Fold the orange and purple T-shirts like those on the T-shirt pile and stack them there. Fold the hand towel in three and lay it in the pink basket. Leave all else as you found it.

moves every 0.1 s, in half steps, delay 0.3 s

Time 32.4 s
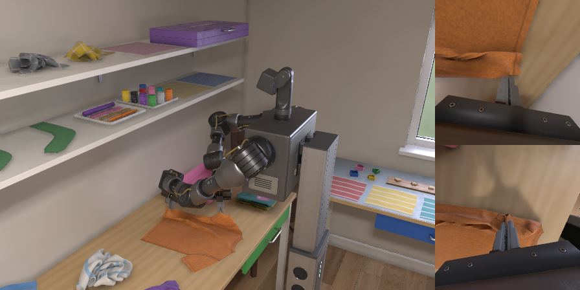C522 R508758674505599513600496493003e505659716 L444769697488595530411476540001e476703614

R505500507 L505500511501502502500
R503500505500502500500 L504500509500502500500
R502500503 L503500505500502500500
hold
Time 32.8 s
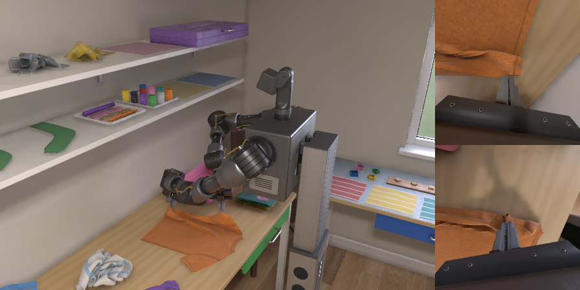C522 R509758675505599513600496492003e505659718 L445769700488595530412476541001e477701616

L503502500
hold
hold
hold
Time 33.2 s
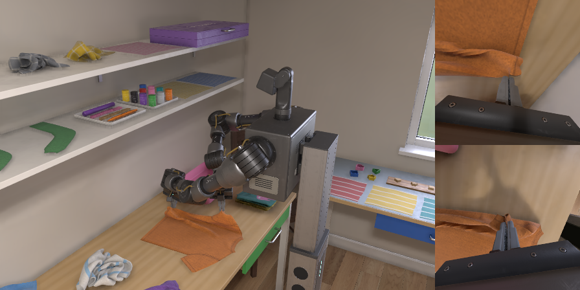C522 R509758675506599513599496491003e505659718 L446769700489595530412476541001e477701617

hold
R492492481500502500500 L498494497515506497500
R482488464500504500500e481482460 L493488490525510494500
R473492448e477484443 L487488475524508493500
R470502440 L487492468518506494500
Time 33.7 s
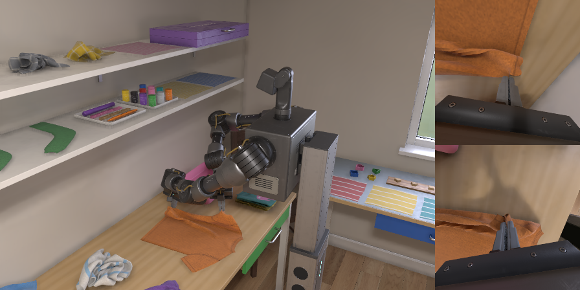C522 R509757674506599513599496490003e505658717 L446769701490594534413475542001e477702615

R473510441 L486498466515504494500
R477514447 L486502470513504494500
R477520447 L484504470513504494500
R478526445 L486508466513504494500
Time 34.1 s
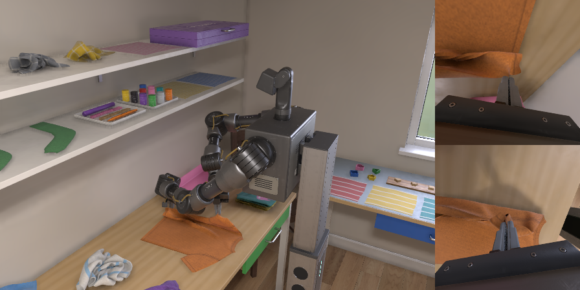C522 R503757663506599513599495489003e501657706 L444767695496588547414473542001e475708604

R479534446 L484514464514504495500
R482540454 L484518470515504494500
R482544464 L487524475515504494500
R485546472 L489524478513504494500
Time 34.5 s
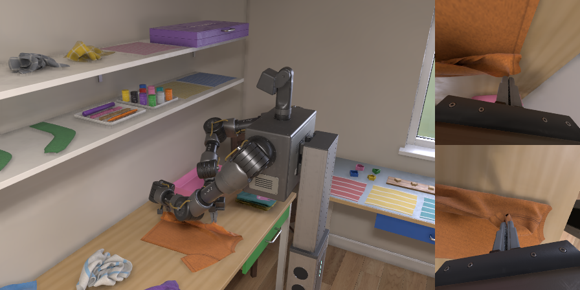C522 R498763652506599513599495489003e499662694 L440769688501584555414473542001e474710597

R489546478 L494526485511504495500
R494542487e514544485 L495524486511504495500
R497534492e517544496 L499522491509502496500
R499528498e514536500 L499516496508502497500
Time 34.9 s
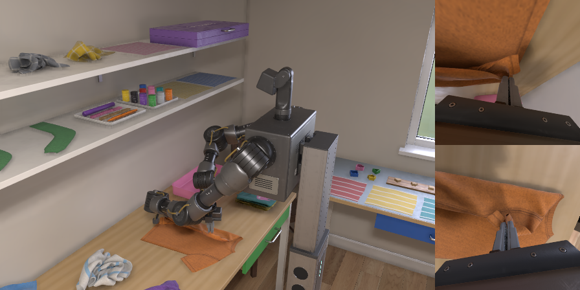C522 R495772646506599513599495489003e501670686 L438774684506578562414473542001e472711593

R500516500 L500510500
hold
R500500500
hold
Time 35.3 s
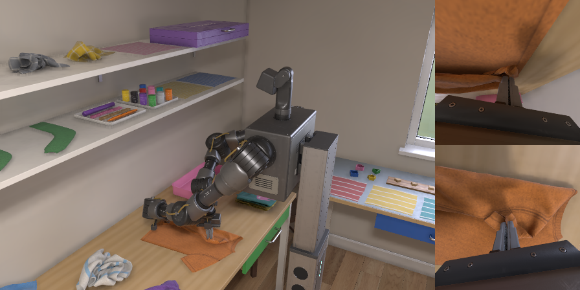C522 R495778645506599513599495489003e503677685 L438777683509574566414473542001e472710592

hold
R506490508502500499500 L503494505
R512478516 L505488511498498501500
R519468526503500498500 L507480517497498502500
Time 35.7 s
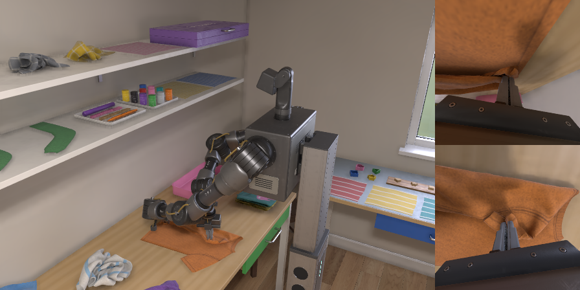C522 R495778645506599513599496489003e503677685 L438777683509574566414473542001e472710592

R524462534505500497500 L509476520495498503500
R527456537508500497500e490466527 L511472526494498502500
R528456539508500497500e485452520 L512474528494498502500
R529460544509500496500e487454516 L512476531493500505500
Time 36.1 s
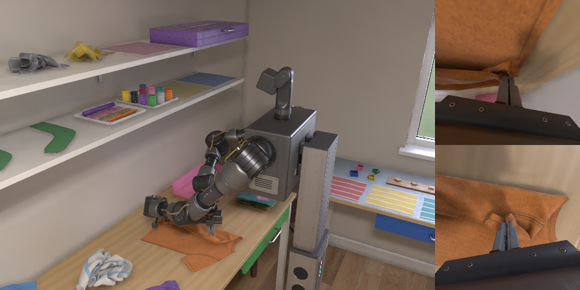C522 R498772650507599515599495489003e502673690 L439774685507576565414472542001e473711593

R529466548511500492500e492464516 L513482532493500505500
R532474551514500492500e492464506 L516486536492498503500
R531482554516500491500e492466503 L518488536492496503500
R530488560517500493500e496480505 L516492536492498503500
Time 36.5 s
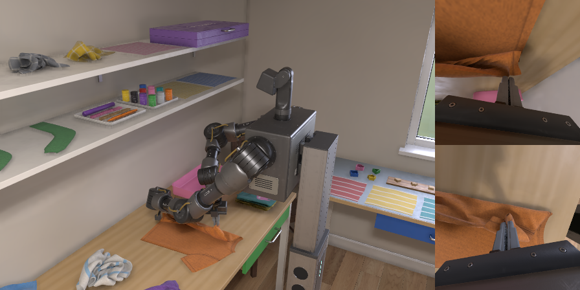C522 R504764658509597521599493489003e500665694 L441769692505579561414472543001e474710598

R530494562519502492500e500494510 L518498536491498504500
R528504561519500492500 L514504534491498504500
R528512556517500490500 L513508532492496506500
R522512545516500491500 L511508526493498505500
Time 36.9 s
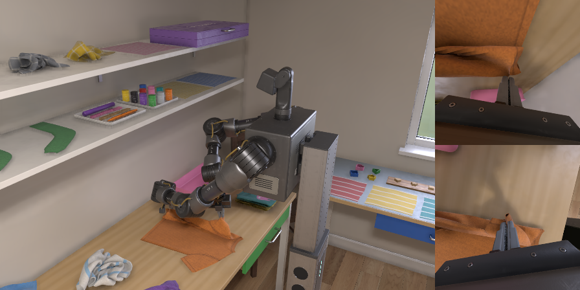C522 R510761670514594532599490487003e499660696 L445768699503582557414473543001e475707605

R516510533513500494500 L511508519495498503500
R508506519
hold
hold
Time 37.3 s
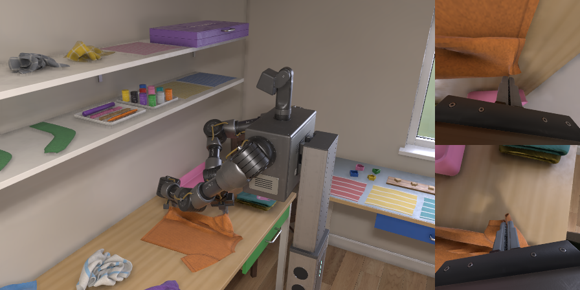C522 R515764680519589542598485486003e500663696 L447769705499585552414473543001e477705611

hold
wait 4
R505506511 L502504506
R512512521 L506508513
R520520535 L511512519
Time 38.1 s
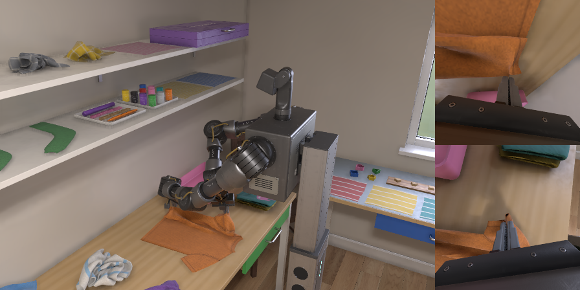C522 R515764681519588543598485486003e500664696 L448770705499585552414473542001e477705611

R523524543 L513512522
R522528545 L513514522
R520528545 L511516519
R520530542 L509518516
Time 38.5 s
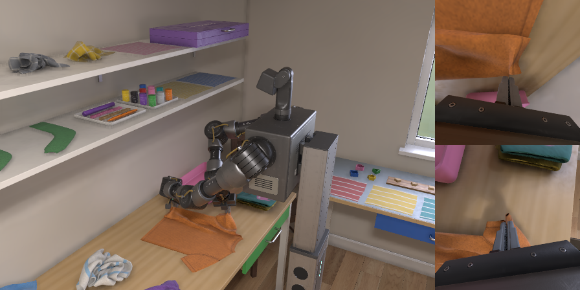C522 R518767687519588543598485486003e502666701 L449772708499585552414473543001e478704614

R519530538 L508518511
R516526533e511514519 L504514509
R510520525 L503510508
R508512514
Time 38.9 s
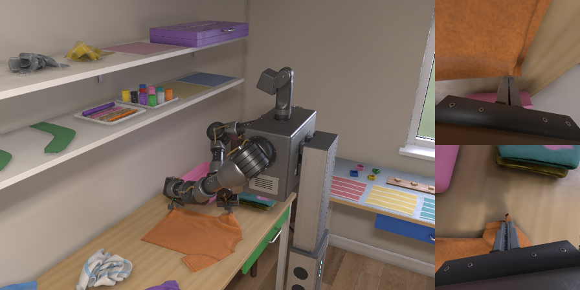C522 R522774696520588543598485486003e505671708 L451776711499585552414473542001e480702619

hold
hold
L502500499
hold
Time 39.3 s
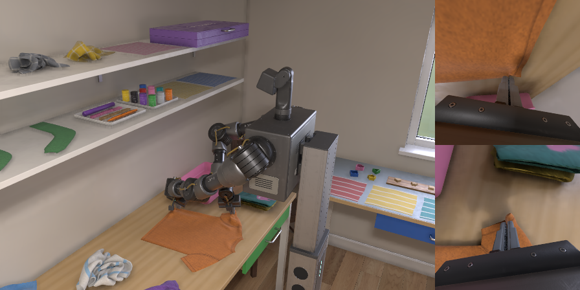C522 R524776699519588543598485486003e506672711 L452777712499585552414473542001e481700621

hold
R500504500492500503500
R501508502485500506500
R502512503475502510500e532498580
R502512503469500515515e554506607
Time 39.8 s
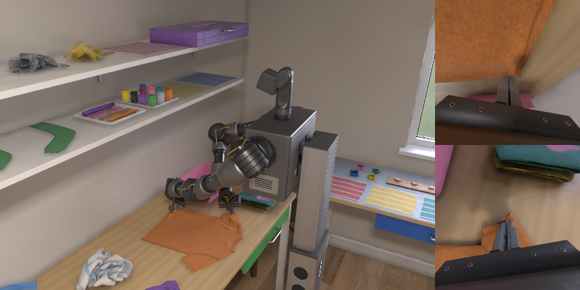C522 R524777699519589542598485486003e506672712 L452777712499585552414473542001e481700621

R502508503464500516513e571508621
R501500504464498516523e581504617
R498488504472490512500e577504598
R495480503480480509511e563498575
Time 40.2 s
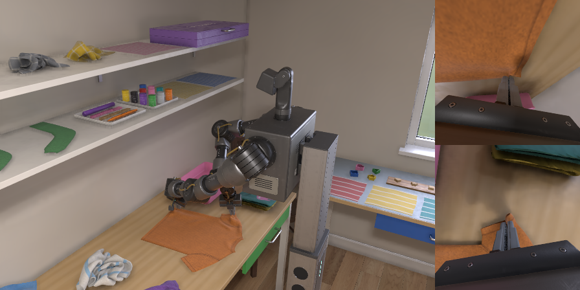C522 R524779699512596526599491488003e516672730 L452777712499585552414473542001e481700621

R495476503485472506500e544488552
R495474506488468504500
R497472507490464503500
R497474507490464503500
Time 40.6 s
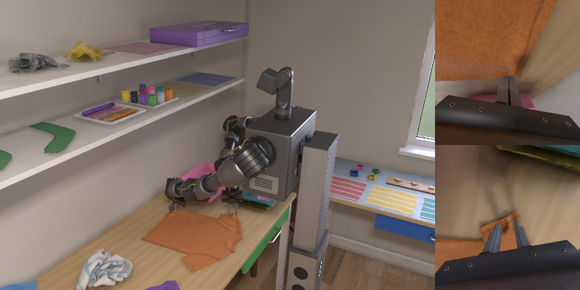C522 R524776700503600508600497499027e528672746 L452777712499585552414473542001e481700621

R499480506493462500500
R498486504496462501500
R498490501497462500500
R498494501500464500500e506502505
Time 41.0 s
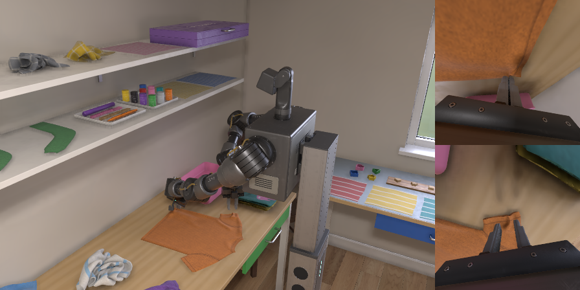C522 R523771702500600501597500524027e532666752 L452777712499585552414473542001e481700621

R500498503500464500500
R501498504500462500500e509506506
R500498503500462500500
R500498503500462500500
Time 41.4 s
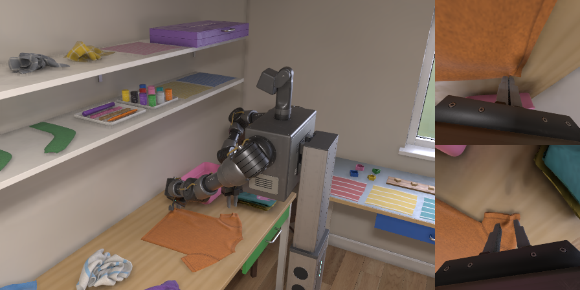C522 R523769702500600500587500549027e534666753 L452777712499585552414473542001e481701621

R498496501500462500500
R498496501500462500500
R498496501500462500500
R498496504500462500500
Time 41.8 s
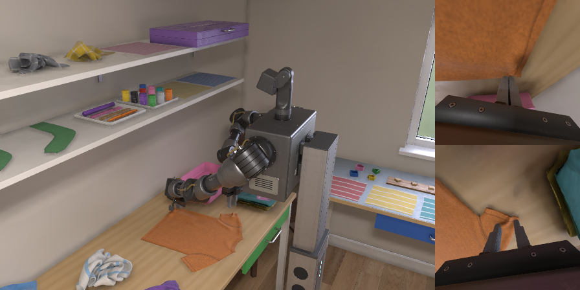C522 R522769703500600500571500571027e534665754 L452777712499585552414473543001e481701621

R498496504500462500500
R497498502500464500500
R497498502500462500500
R498496504500464500500
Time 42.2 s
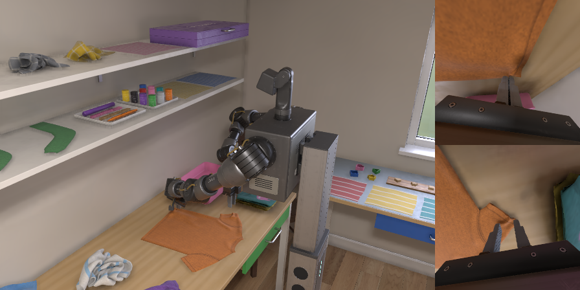C522 R522768704500600500549500587027e534664754 L452777712499585552414473542001e481701621

R500496503500468500500e509504506
R501498502500476500500
hold
hold
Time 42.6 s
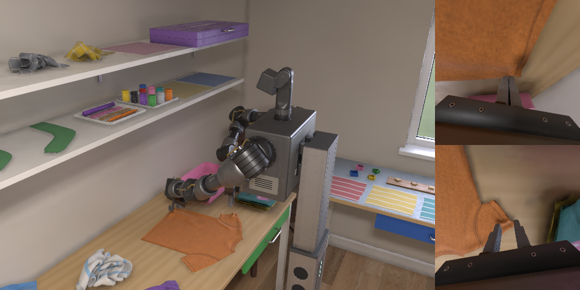C522 R522767704500600500525500597027e534663754 L452777712499585552414473542001e481701621

R498498501500500500500
hold
hold
R501514494500494500500
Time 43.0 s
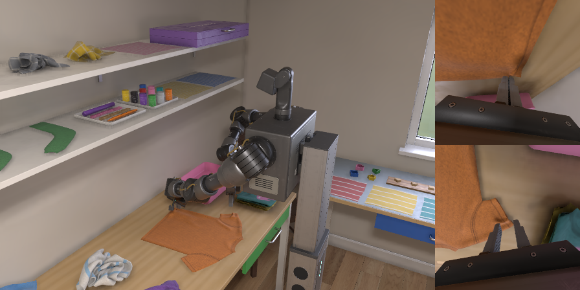C522 R522767704500600500517500599027e534664755 L452777712499585552414473542001e481701621

R500532490500490500500
R501550484500484500500
R502556482500480500500
R502550482500480500500
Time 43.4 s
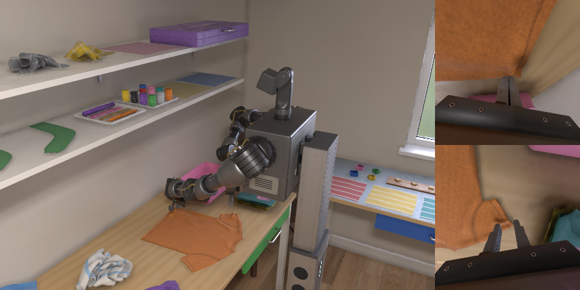C522 R522769704500600500514500599027e534666754 L452777712499585552414473542001e481701621

R502536486501486502500
R501520492501492502500
hold
hold
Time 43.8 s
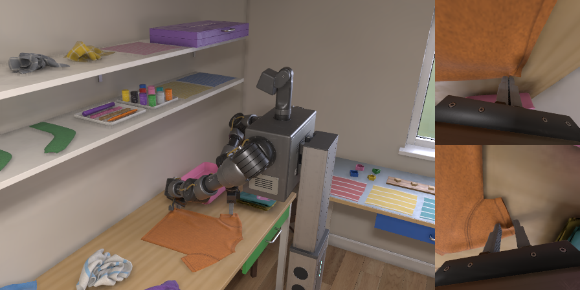C522 R522779701500600500502500600027e533674749 L452777712499585552414473542001e481701621

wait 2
R500502500
R500504500
R502506499
hold
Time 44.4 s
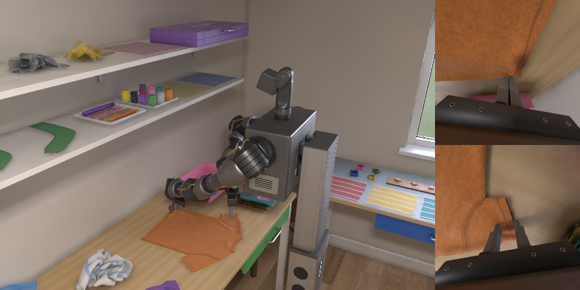C522 R522781700500600501499499600027e533675749 L452777712499585552414473542001e481701621

R500504500
R499506498500500500495
R499504496
R500504493500500500490
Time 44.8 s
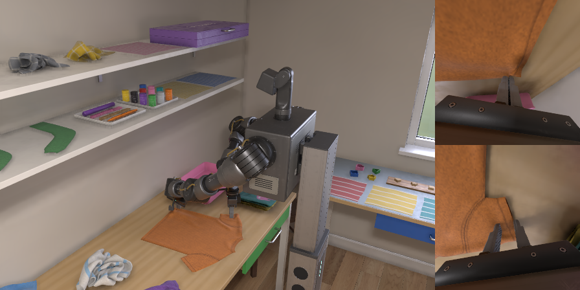C522 R522782700500600501499499600027e533675749 L452777712499585552414473542001e481701621

R501504494
R501504494500500500494
R500504493
R500504493499500498496
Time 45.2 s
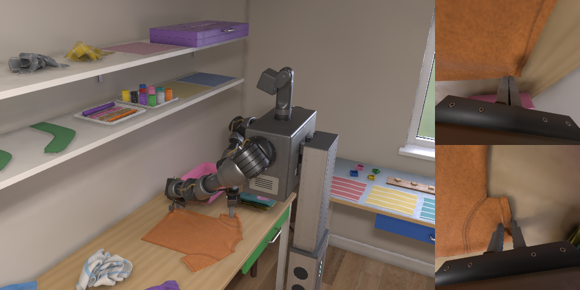C522 R522782699500600501499499600017e533676748 L452777712499585552414473542001e481701621

R501504492
R500504493500500500495
R500504493
R501504494
